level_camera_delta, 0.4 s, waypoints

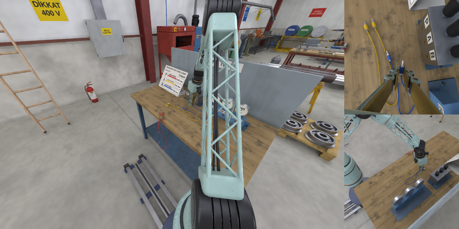R 198 630 967, -6 99 12, 91 0 42, 15. Base. Camera 716, 0 62 78, 100 0 0

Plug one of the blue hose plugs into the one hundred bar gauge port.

R545495459499551499485 B500500500
